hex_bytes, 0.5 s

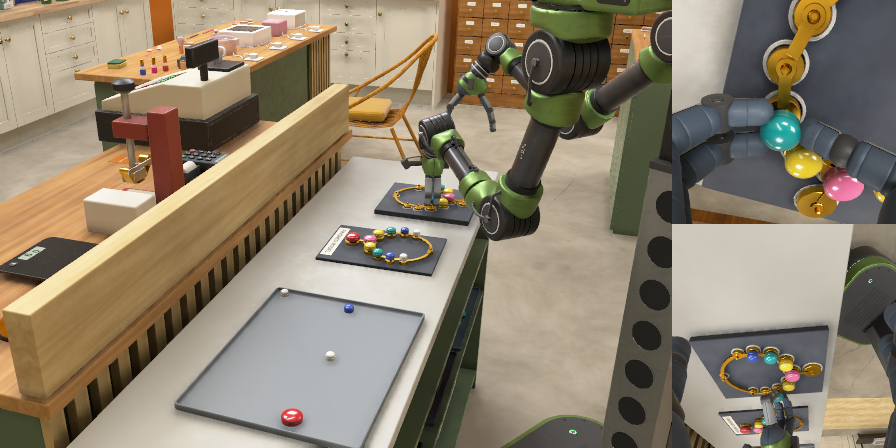R 392 616 2106, -8 97 -25, 95 0 -32, 126, tips 0 -75 146, 12 74 147, -12 74 147. L 255 753 1825, -1 100 -3, 6 3 100, 14, tips 0 16 128, 12 -15 130, -12 -15 130. Base. Camera 1608, 0 41 91, 100 0 0

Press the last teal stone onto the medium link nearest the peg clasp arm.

8008008008008008000008008008008008008008008008007FD7FA8108107FE800FF1800800800800800800800800800800800800
